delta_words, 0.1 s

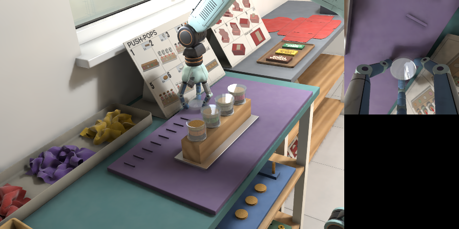R 25 620 1194, -1 100 0, -75 -1 67, 54, tips 0 -32 148, 34 20 148, -30 18 147. Base. Camera 651, -5 48 87, 99 10 0

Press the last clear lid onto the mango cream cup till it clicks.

R right 1 down 1 tipaway 0 close 17t500514494i480488491m518489491 B500500500
